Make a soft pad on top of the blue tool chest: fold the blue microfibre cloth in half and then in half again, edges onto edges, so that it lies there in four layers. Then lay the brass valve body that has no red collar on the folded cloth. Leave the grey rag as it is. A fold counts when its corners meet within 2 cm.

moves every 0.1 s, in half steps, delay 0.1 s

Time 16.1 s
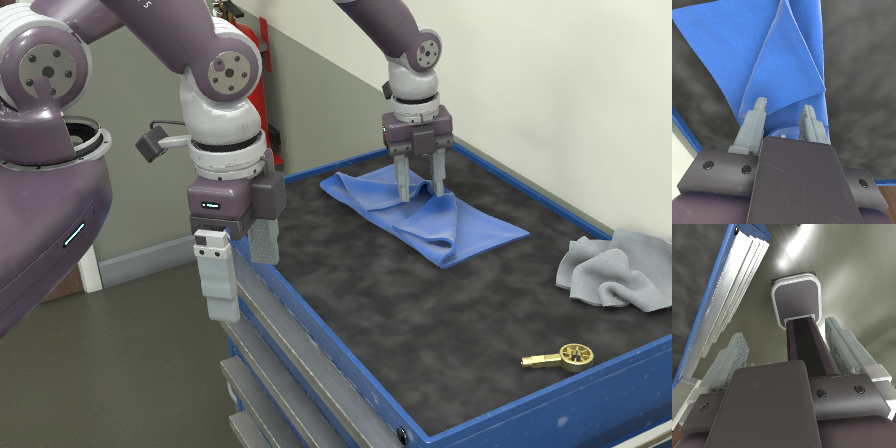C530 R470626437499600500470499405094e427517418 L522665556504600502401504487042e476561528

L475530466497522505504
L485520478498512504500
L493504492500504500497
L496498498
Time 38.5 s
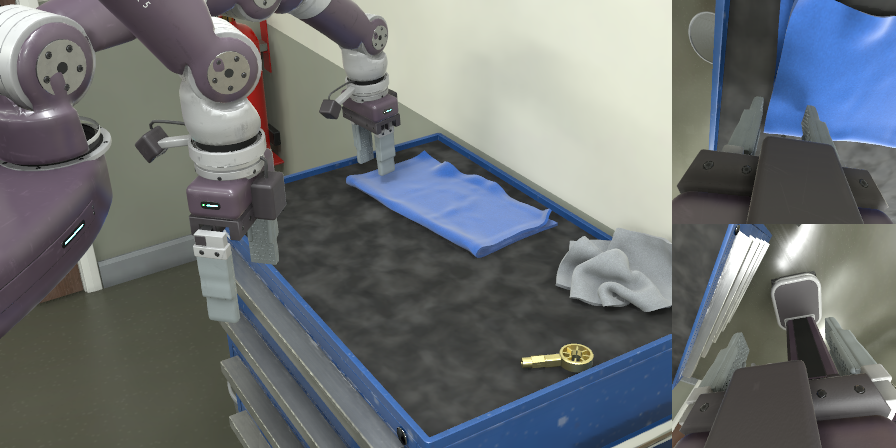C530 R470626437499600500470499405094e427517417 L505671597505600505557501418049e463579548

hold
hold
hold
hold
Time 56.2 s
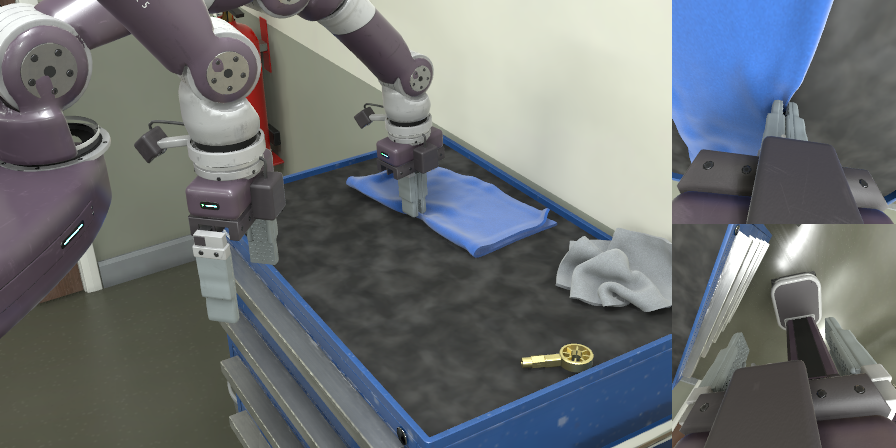C530 R470626437499600500470499405094e427517418 L520676565504600504420506440005e475573533

hold
hold
L496496498
L495490497
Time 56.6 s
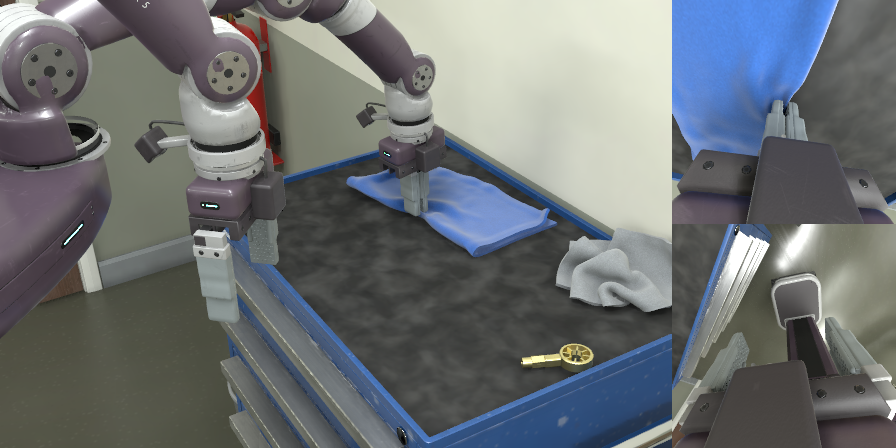C530 R470626437499600500470499405094e427517418 L521676566504600504420506440005e475574533

L495490497
L496492498500500500496
hold
L496496498501500498504
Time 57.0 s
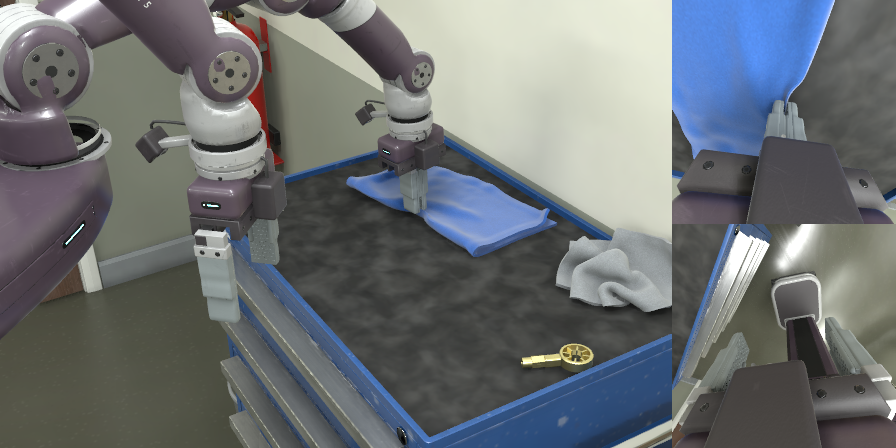C530 R470626437499600500470499405094e427517418 L521675566504600504420505440004e475572533

hold
L498498499500500500500
L498498499
hold
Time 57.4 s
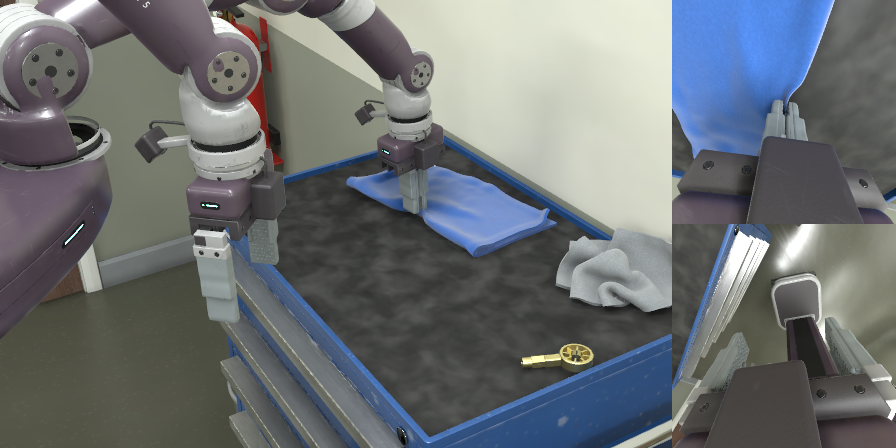C530 R470626437499600500470499405094e427517418 L521675565504600504420506440006e475572533

hold
hold
L495496497500500500495
L492496493
L481496485
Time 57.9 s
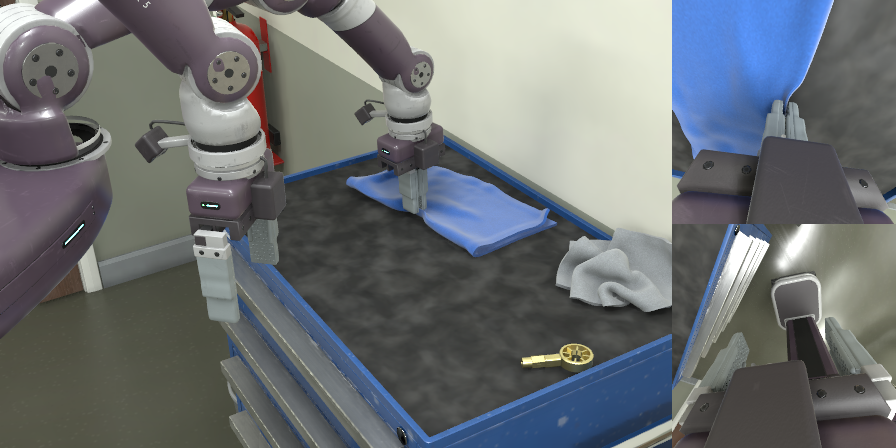C530 R470626437499600500470499405094e427517418 L520675565504600504420506440004e475572533

L467496477
L455494469
L449494463
L447496460
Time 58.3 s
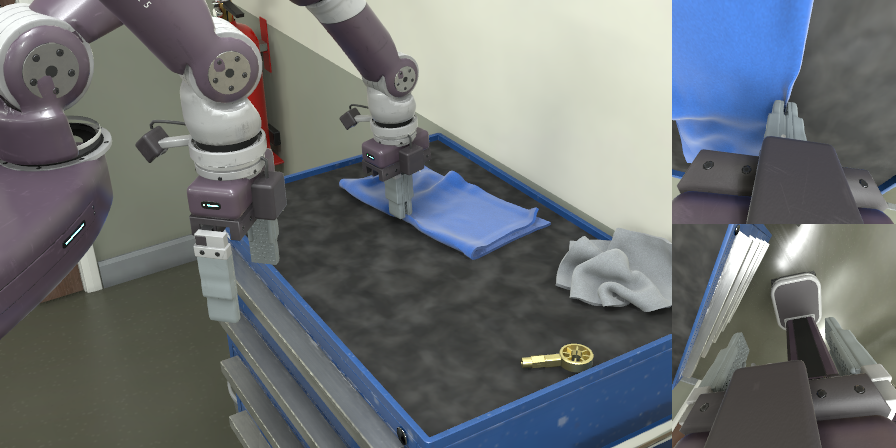C530 R470626437499600500470499405094e427517418 L515674561504600504420506440004e473566532

L446500461
L453502465
L459502471499500502517
L469500478
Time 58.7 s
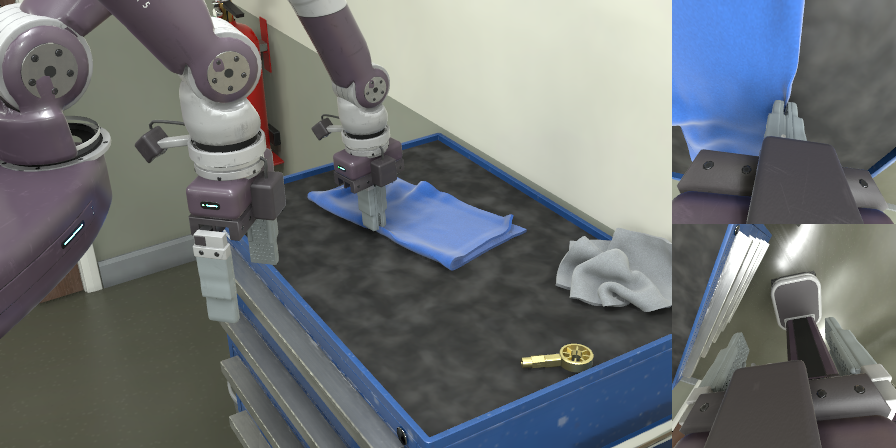C530 R470626437499600500470499405094e427517418 L503675553505600504420506440004e470559529

L478496486500500500510
L487488491
L492482498
L489472524495500504500
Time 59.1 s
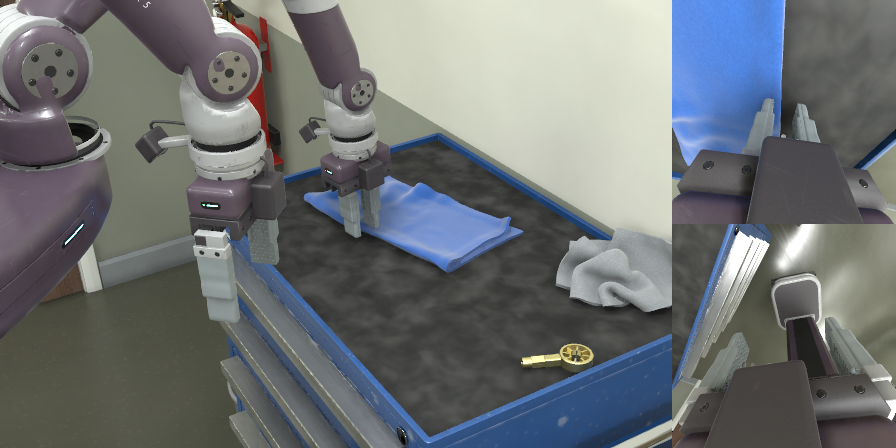C530 R470626437499600500470499405094e427517418 L499674550504600504420506440026e469556528

L486464556493500508505
L484472580494502506500
L485486594498502504503
L485496599499500502500
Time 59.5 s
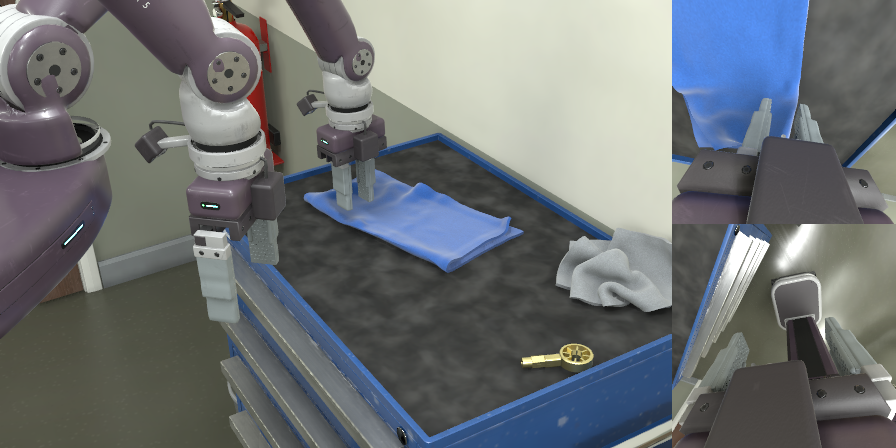C530 R470626437499600500470499405094e427517418 L497668563501600500419500441034e465555534

L482500595
L475506584
L465508568
L475504538
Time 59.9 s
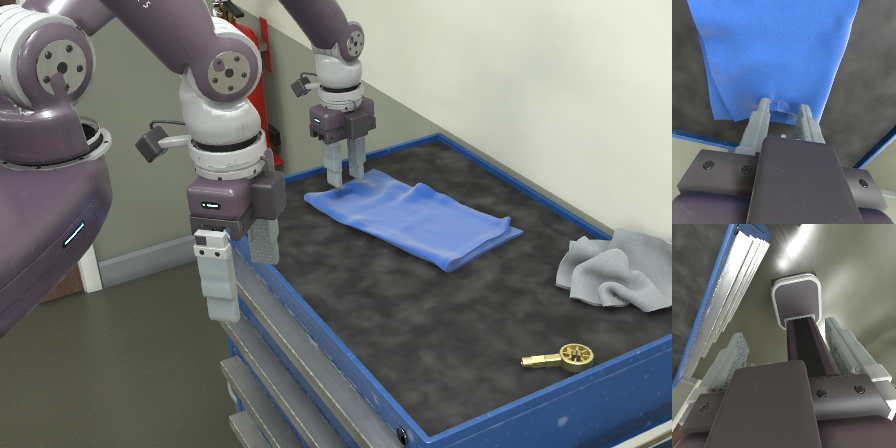C530 R470626437499600500470499405094e427517417 L493669583500600499419499441034e461562544

L489500512503500499505
hold
L499498497500500500497
hold
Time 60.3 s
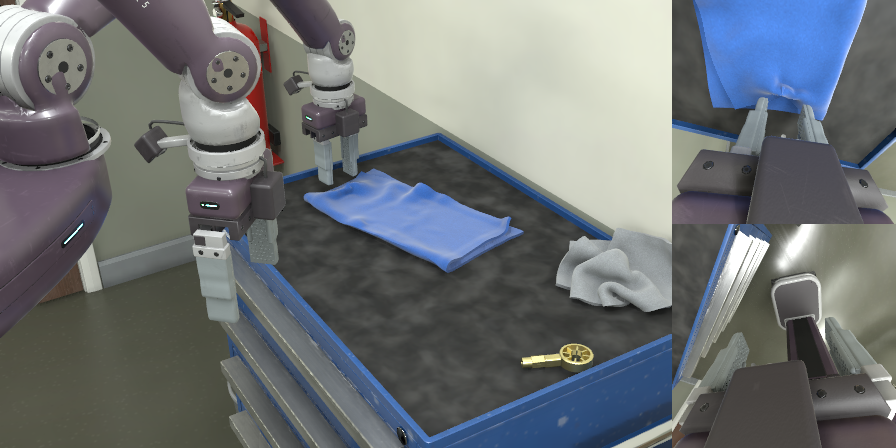C530 R470626437499600500470499405094e427517417 L490669586500600500419500441039e459564547

hold
hold
hold
hold
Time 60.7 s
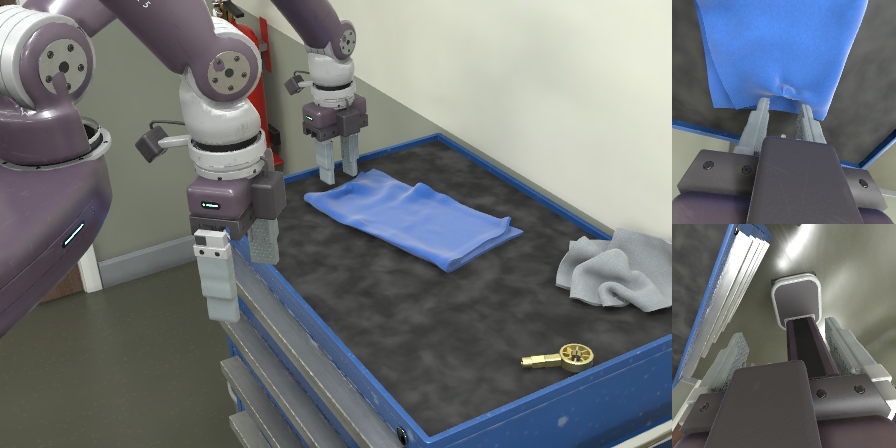C530 R470626437499600500470499405094e427517418 L491670586500600500419500441036e459564547

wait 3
L498498499
hold
L499498497
hold
hold
L498500499502498501493
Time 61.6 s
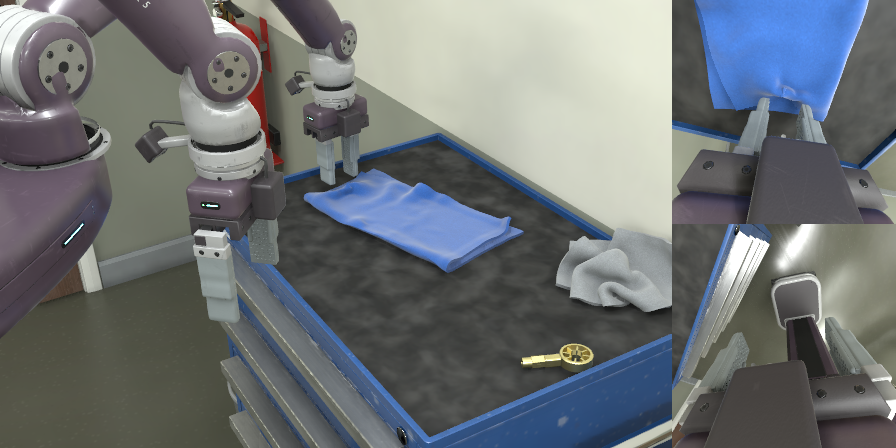C530 R470626437499600500470499405094e427517417 L491670586500600500419500441036e459564547

L500502496
L501506494501496498500
L501506494
L503506495500496500500
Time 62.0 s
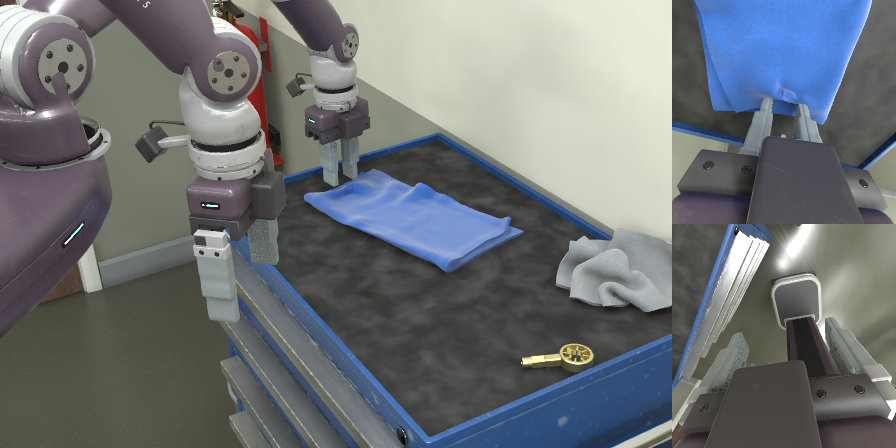C530 R470626437499600500470499405094e427517417 L491671585500600500420500439029e459565547

L503506495500496500500
L503506495500496500503
L504506493500496500500
L504506493501496498492
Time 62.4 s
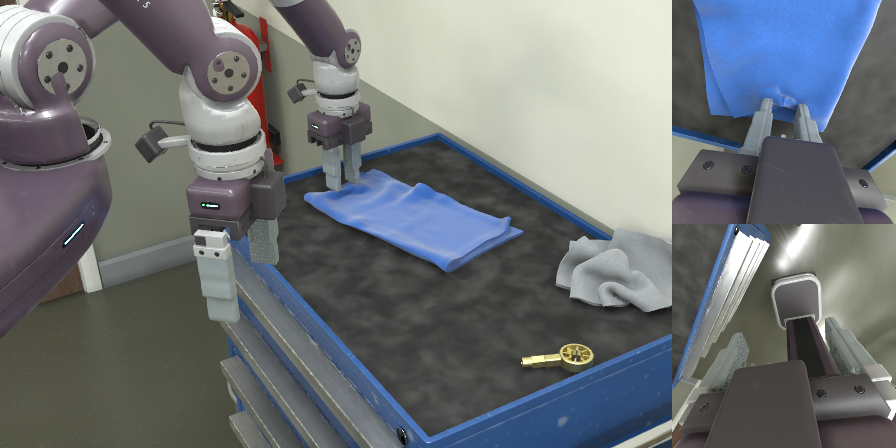C530 R470626437499600500470499405094e427517417 L492673585500600500422500437032e460567546

L500508496
L497508496
L496508498
L496508498
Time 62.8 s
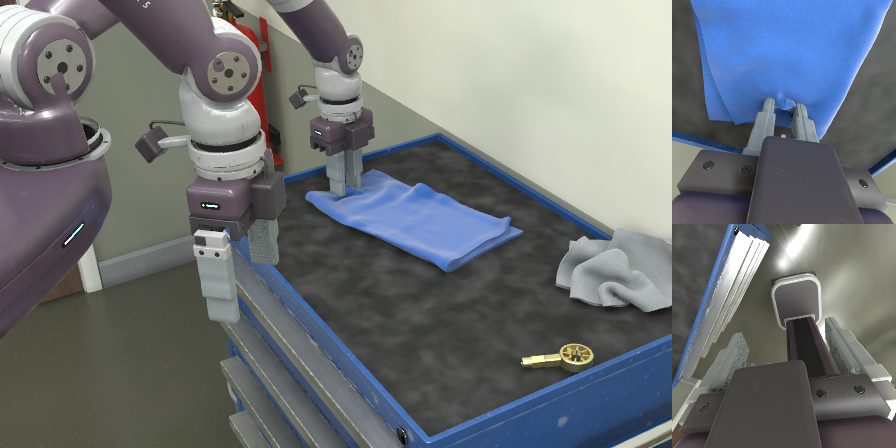C530 R470626437499600500470499405094e427517417 L493675584500600500423501436024e461568546

L496510498
L496512498500500500505
L498498499
L496496498
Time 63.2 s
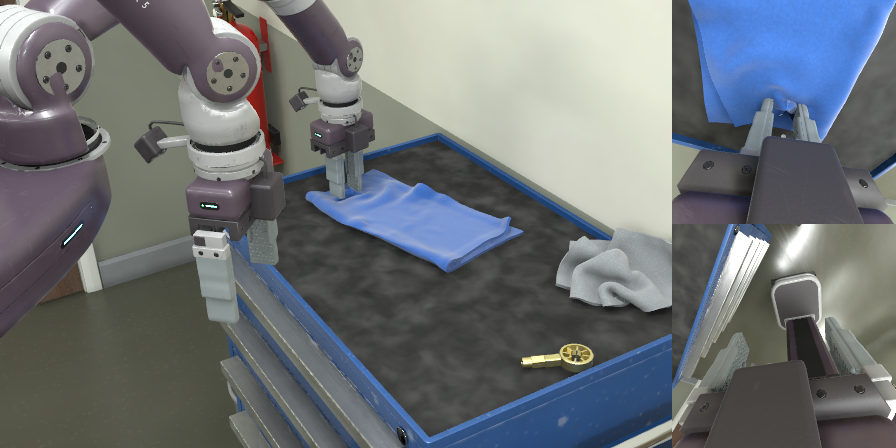C530 R470626437499600500470499405094e427517418 L493676584501600501423501436028e461569546

hold
hold
hold
L496500495500500500503
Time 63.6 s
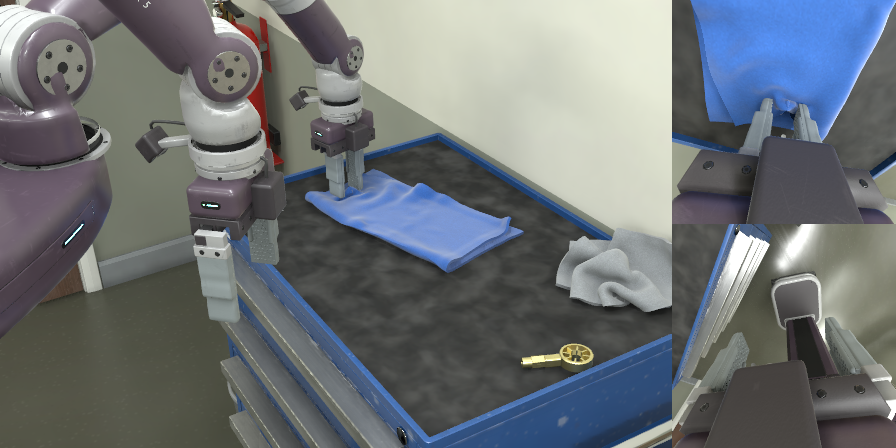C530 R470626437499600500470499405094e427517418 L493675584500600500423501436029e461569546

L496500498500500500506
L498500499
L502500501502500501509
L503500504
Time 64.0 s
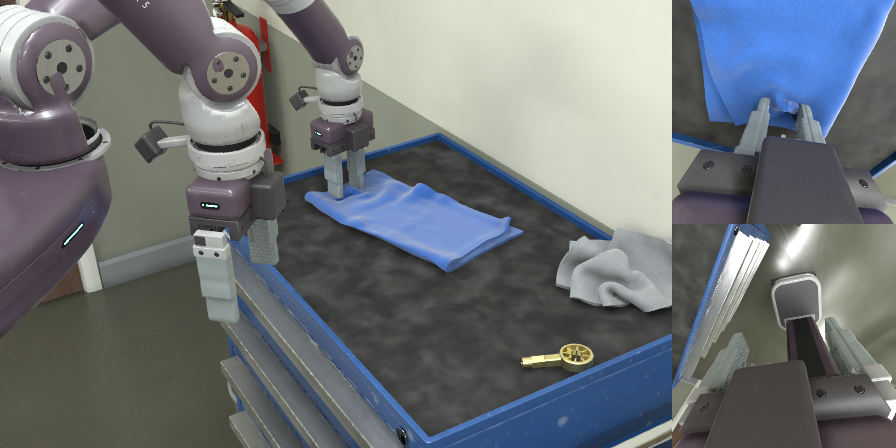C530 R470626437499600500470499405094e427517418 L493675584500600500423500436044e461569546

L504500505500500500509
L504500505
L503498504500500500509
L503498504
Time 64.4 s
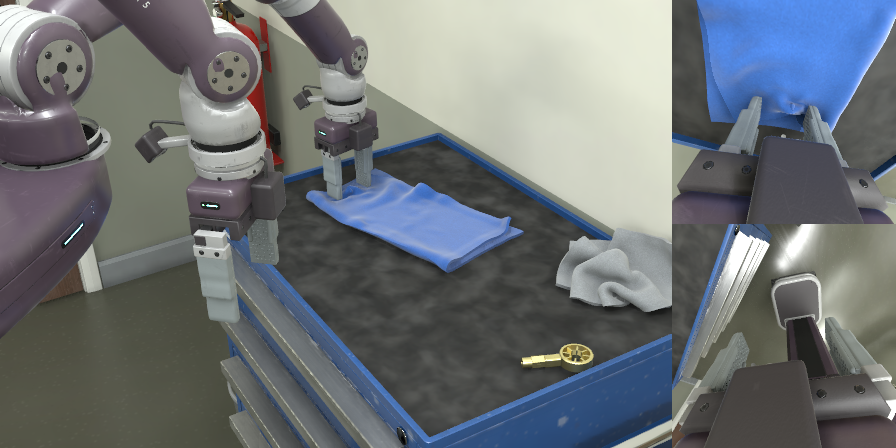C530 R470626437499600500470499405094e427517417 L495675585500600500423500436061e461571546

L504498505501500498509
L504498505
L503498504
L502498501
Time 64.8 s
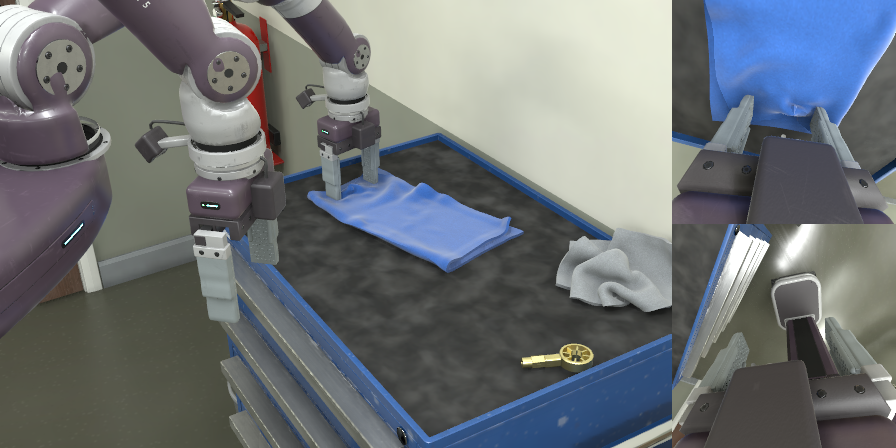C530 R470626437499600500470499405094e427517417 L496675586500600500423500436070e462572547

hold
L498490499
L496480498500500500494
L494470494
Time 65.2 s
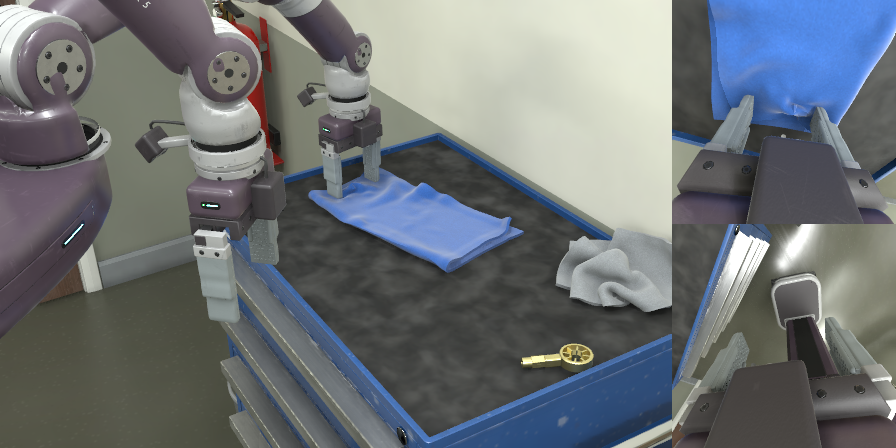C530 R470626437499600500470499405094e427517417 L496674587500600501423500436068e462572547

L490464493
L490474493
hold
hold
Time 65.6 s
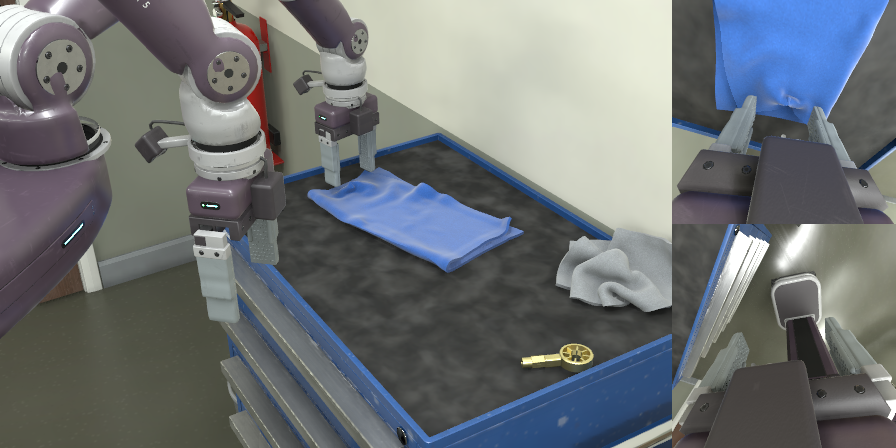C530 R470626437499600500470499405094e427517417 L495669586500600501423501436064e461566546

L498498499500500500505
L496498498500500500490
L494500499
L493504501
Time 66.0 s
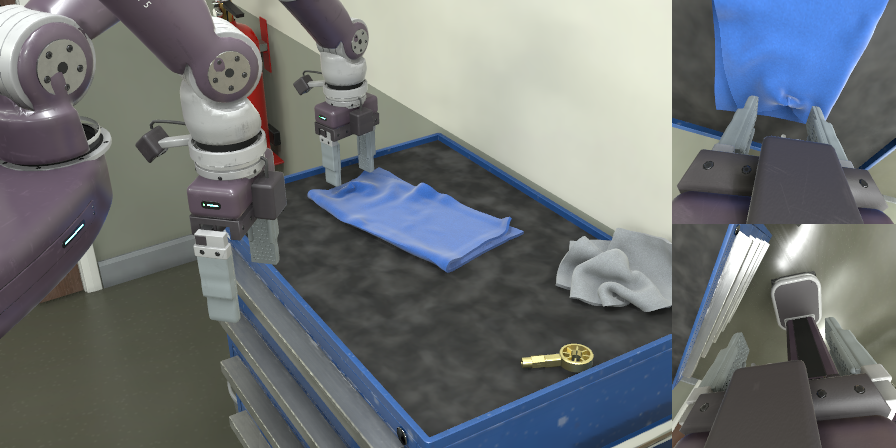C530 R470626437499600500470499405094e427517418 L495669586500600500423500436054e461566546

L493506501
L493508501
L492508502
L492508502500502500494
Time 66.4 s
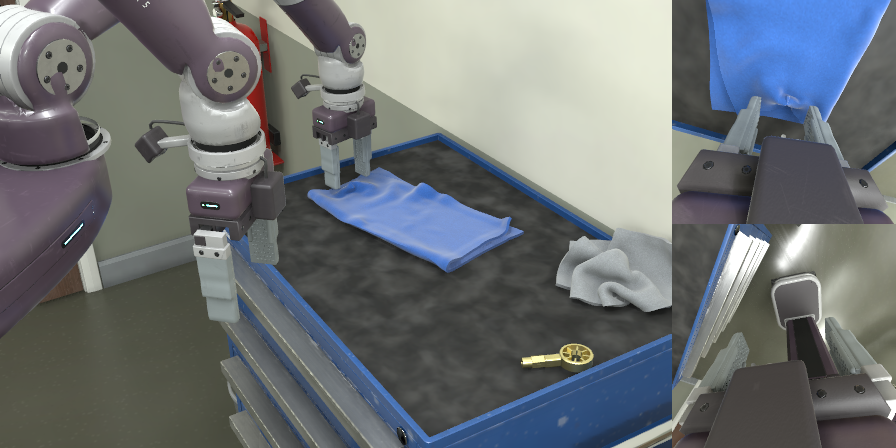C530 R470626437499600500470499405094e427517417 L494671586500600500423500436054e461567546

L492506502
L493506501500500500500
L493508501
L493508501
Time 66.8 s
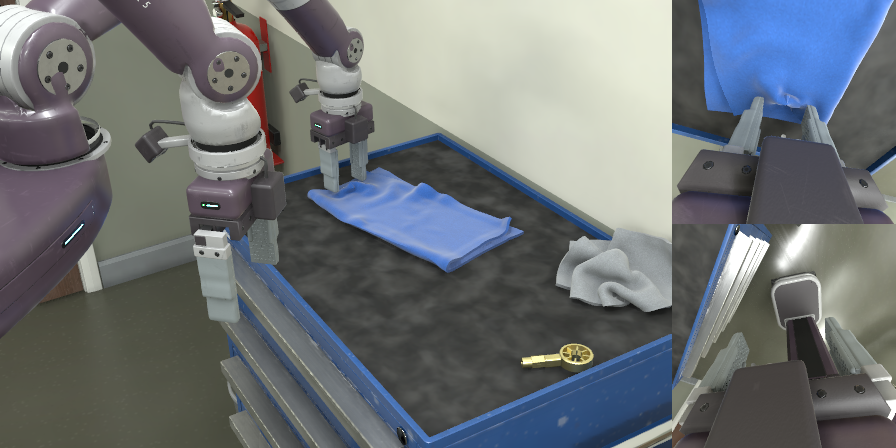C530 R470626437499600500470499405094e427517417 L493673587500600500423500436048e460569547

L495508502
L496508500
L496508498
L497508496
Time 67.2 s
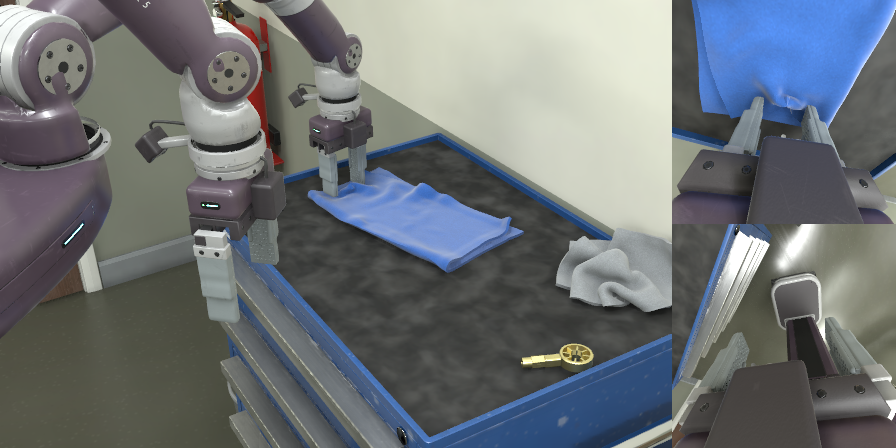C530 R470626437499600500470499405094e427517417 L493675587500600500423500436048e460571548

L496508498
L496510498
L496512498
L496516498
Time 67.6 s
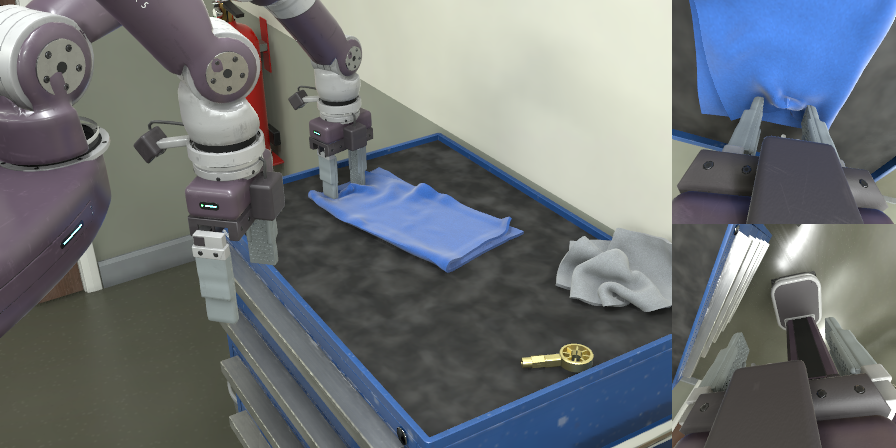C530 R469626437499600500470500405094e427517418 L493676587500600500423500436048e460572548

L496520498
L498498499
hold
L498504499
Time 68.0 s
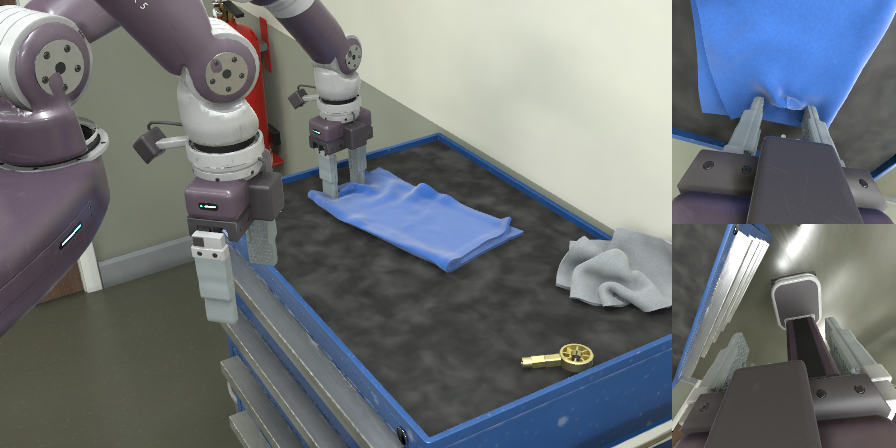C530 R469626437499600500470499405094e427517418 L493676587500600500423500436048e460572548

hold
hold
hold
L497502496500500500507
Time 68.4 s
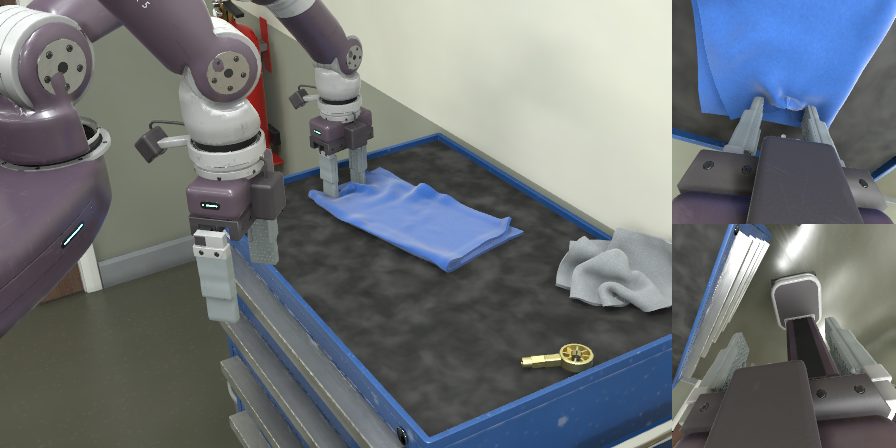C530 R470626437499600500470499405094e427517418 L493676588500600500423500436048e460572548

L500502500500500500515
L502502501
L502504501500500500508
L502504501
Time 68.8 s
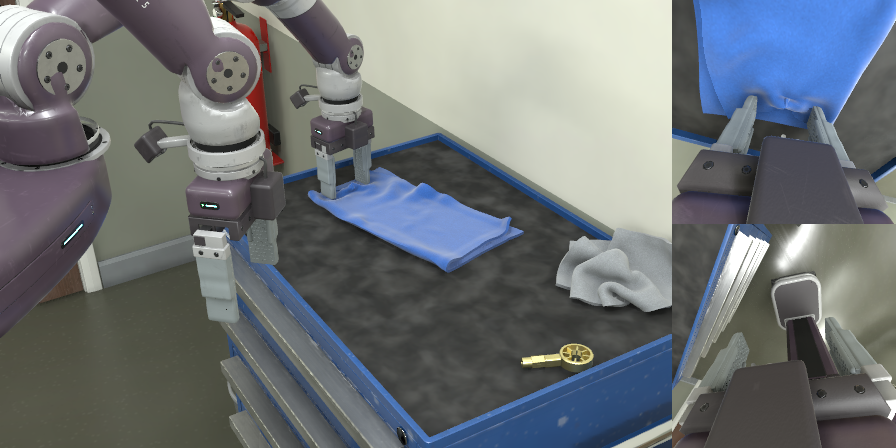C530 R470626437499600500470499405094e427517418 L493676588500600500423500436070e460572548

L502504501500500500508
L504504502
L504504502500500500508
L504504502
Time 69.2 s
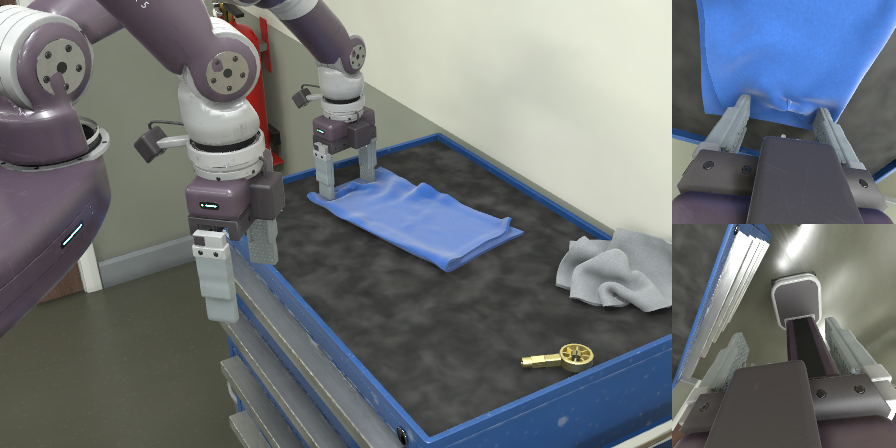C530 R469626437499600500470499405094e427517418 L494676589500600500423500436085e461573548

L504504502500500500508
L504504502
L502504501
hold
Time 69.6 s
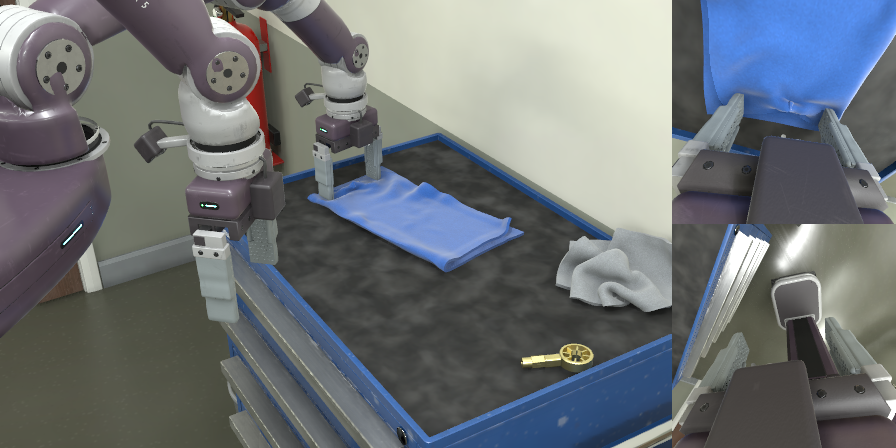C530 R469626437499600500470499405094e427517418 L495676589500600500423500436092e461575548

L500500500
L500476500
L498452499
L498458499
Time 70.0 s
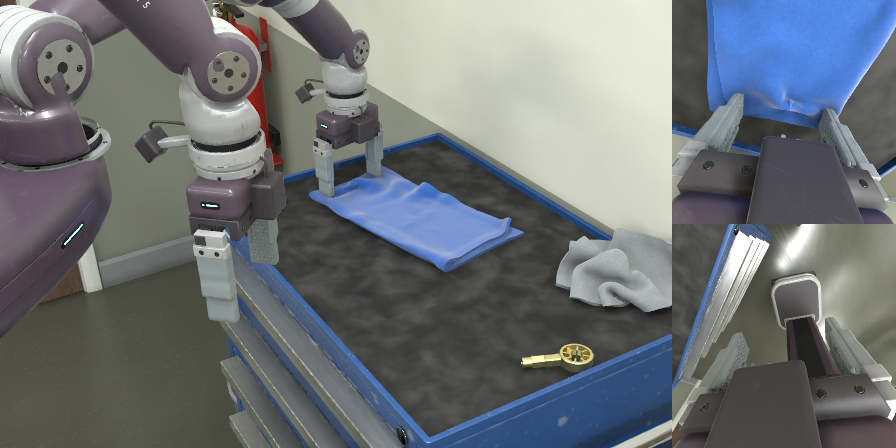C530 R470626437499600500470499405094e427517418 L496673590500600500423500436093e461573548

hold
hold
hold
hold
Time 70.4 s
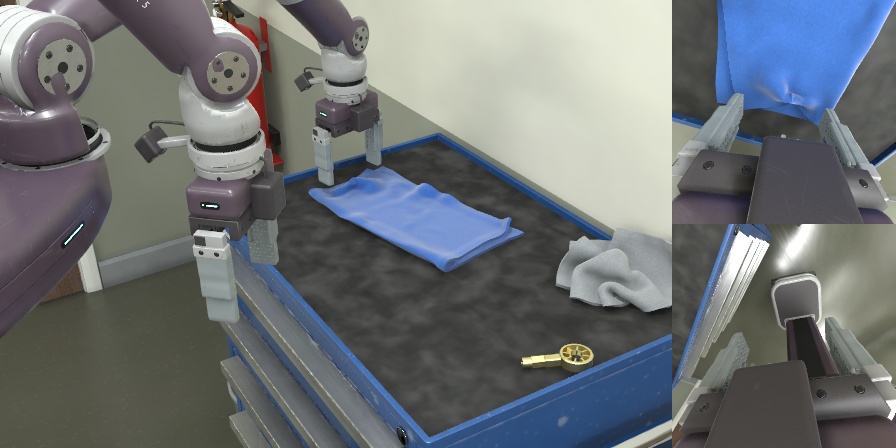C530 R470626437499600500470499405094e427517417 L495669590500600500423500436093e461569548

hold
hold
hold
hold
L501496503499488497491
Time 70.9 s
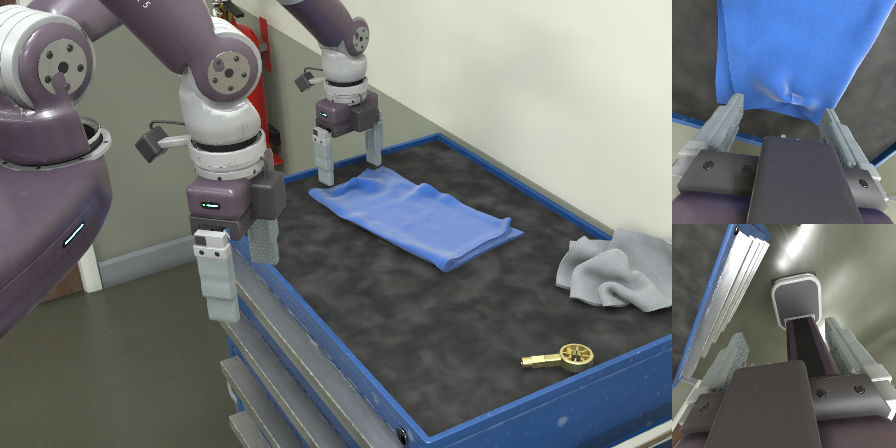C530 R470626437499600500470499405094e427517417 L495669590500600500423500436093e461569548

L508496507499474497482
L511496508499468497500
L513494509500466496490
L510496510500466496500
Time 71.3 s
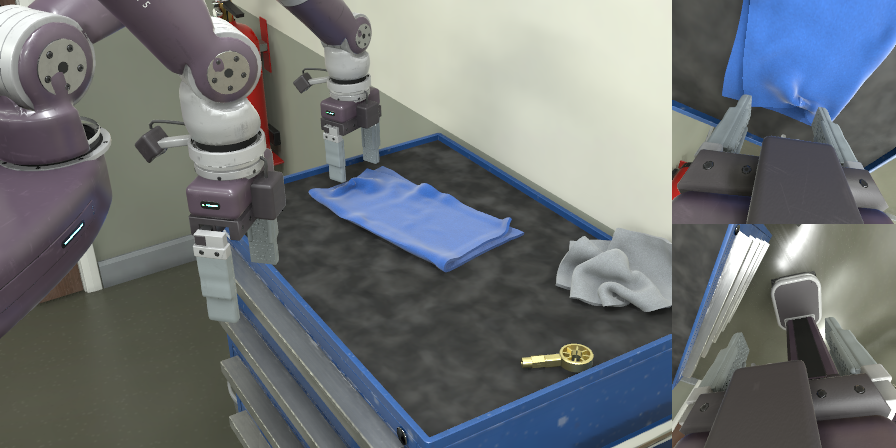C530 R470626437499600500470499405094e427517417 L498669591501600500436501423065e461571548

L510494510500466496490
L511496508500466496500
L511496508500464496497
L511498508500466496500
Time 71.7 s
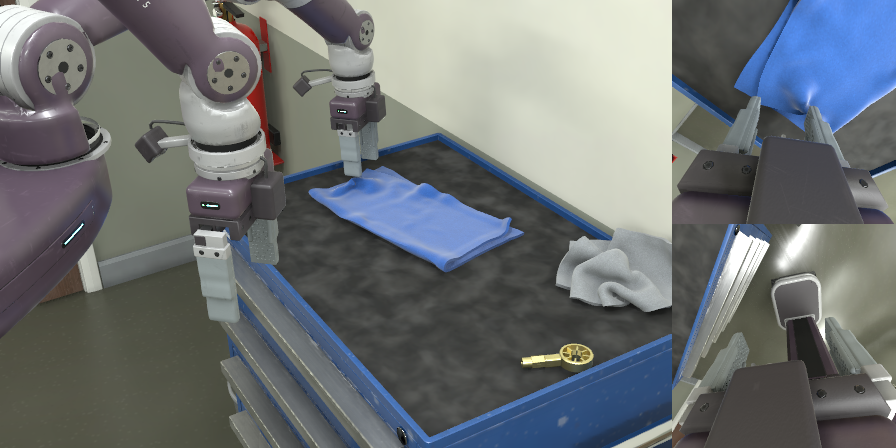C530 R470626437499600500470499405094e427517417 L501669594504600500458502409052e461573549

L510500510499466497497
L510500510500466496500
L511502508500466496497
L510500510500466496500
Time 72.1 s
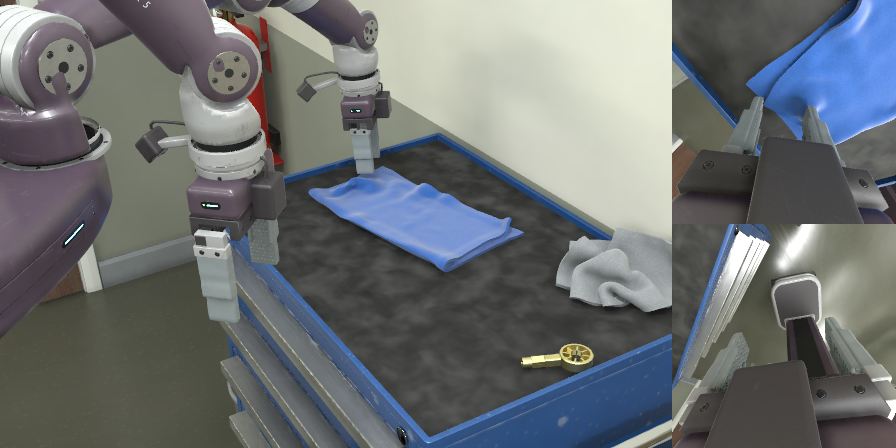C530 R470626437499600500470499405094e427517417 L504669596507600501483502401046e461576549

L509502509498466495497
L510502507500468496500
L510500507500472496500
L505500503499484497500
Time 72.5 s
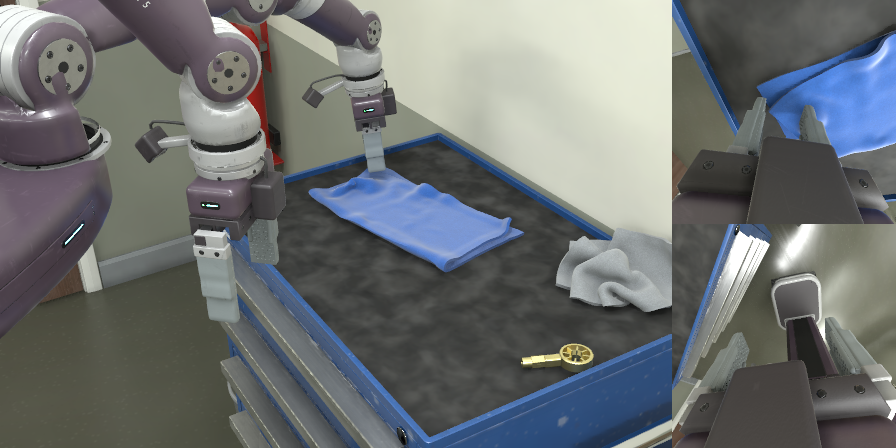C530 R470626437499600500470499405094e427517417 L506670598509600503508502400043e462580549

L499498502500494500500
L496498498
hold
hold
hold
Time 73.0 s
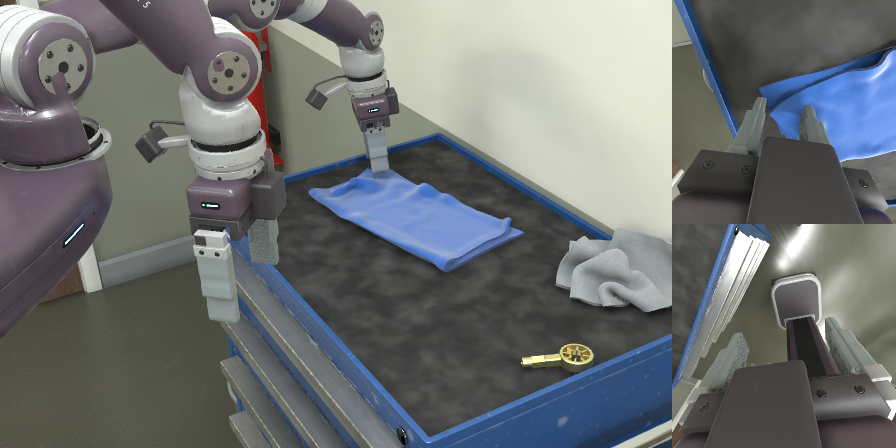C530 R470626437499600500470499405094e427517417 L507670599509600503513502401043e462582549

L496496498
hold
L496496495
hold
L496496498
hold
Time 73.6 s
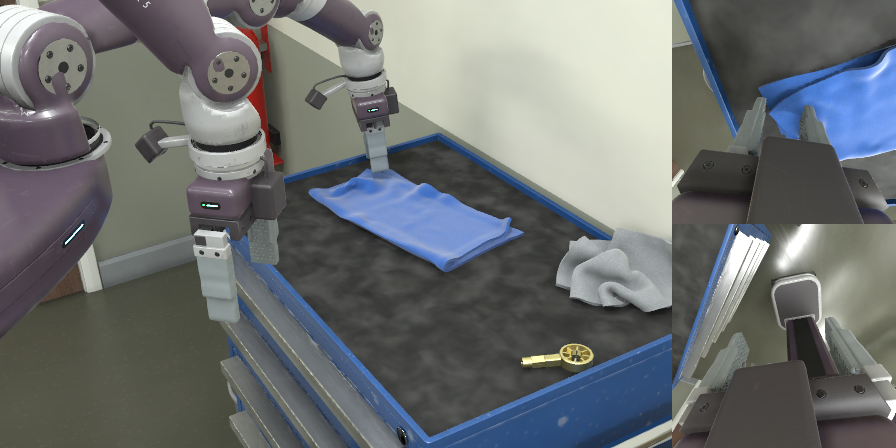C530 R470626437499600500470499405094e427517417 L507670599509600503513502401043e462581549

L495500497500500500477
L492504498
L489506499
L489506499
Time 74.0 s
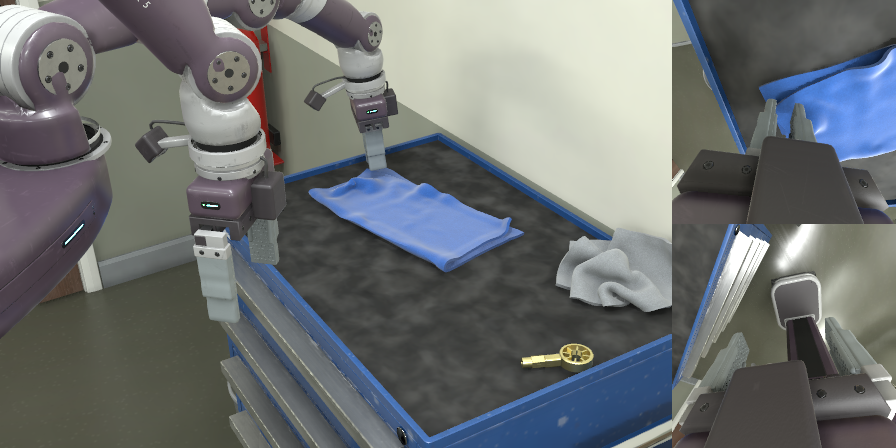C530 R470626437499600500470499405094e427517417 L506671599509600503513502401020e462582549

L490506497502500501500
L490506497
L490506497
L489506499499500502500
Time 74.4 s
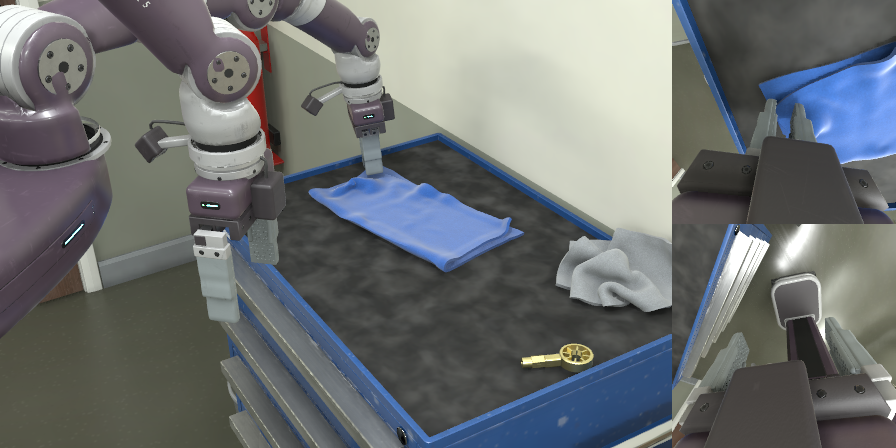C530 R470626437499600500470499405094e427517417 L505673599509600503513502401020e461582550

L492506498
L496508498
L496508498
L496508498
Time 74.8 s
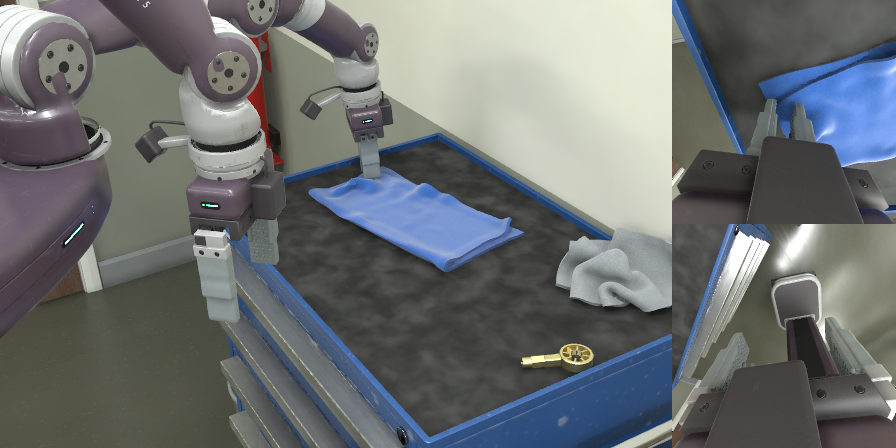C530 R470626437499600500470499405094e427517417 L504675599508600503513502401020e461584550

L496508498
L496496498
hold
hold
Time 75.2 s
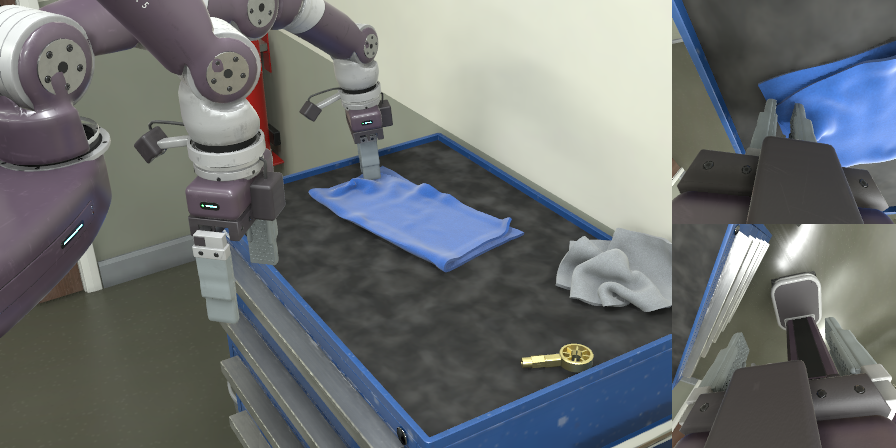C530 R470626437499600500470499405094e427517417 L504675599508600503513502401020e461585550

hold
hold
hold
L498498495500500500495
L498498492500500500490
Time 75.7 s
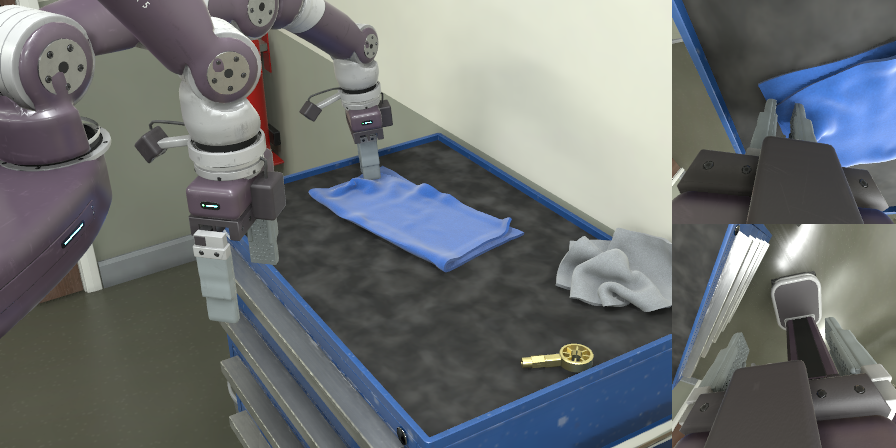C530 R470626437499600500470499405094e427517417 L504675599508600503513502401020e461585550

L498498492
L498498492500500500497
L498498492
L498498492501500498495
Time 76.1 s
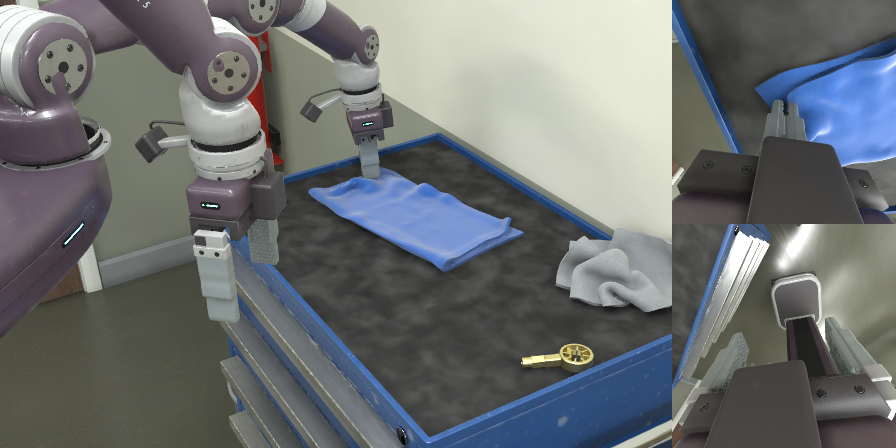C530 R470626437499600500470499405094e427517417 L504675598508600503513502401005e461584549

L498496492
L499496490
hold
hold
